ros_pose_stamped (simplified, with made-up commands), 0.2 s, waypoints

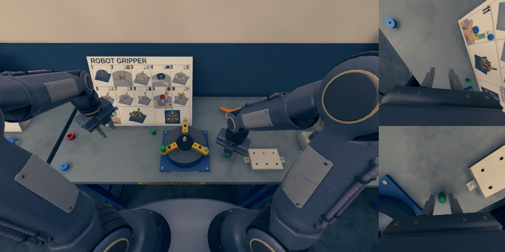R 350 -158 24, 0 0 -100, -50 -87 0, 35. L 398 307 122, 0 0 -100, 86 -50 0, 35. Base. Head 0 54. Camera 45 0 645, 58 0 -81, 0 -100 0
right_pose: {position: {x: 0.3497, y: -0.1577, z: 0.0245}, orientation: {x: -0.966, y: 0.259, z: 0.000, w: 0.000}}
right_gripper: {position: 0.0346}
left_pose: {position: {x: 0.3976, y: 0.3070, z: 0.1219}, orientation: {x: -0.867, y: -0.499, z: 0.000, w: 0.000}}
left_gripper: {position: 0.0348}
base: {forward: 0.0000, left: 0.0000, turn_left: 0.000}
head: {pan: -0.002, tilt: 0.950}

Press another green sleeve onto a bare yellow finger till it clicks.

right_pose: {position: {x: 0.3498, y: -0.1576, z: 0.0246}, orientation: {x: -0.966, y: 0.259, z: -0.001, w: 0.001}}
right_gripper: {position: 0.0000}
left_pose: {position: {x: 0.3979, y: 0.3070, z: 0.1218}, orientation: {x: -0.867, y: -0.499, z: 0.000, w: 0.000}}
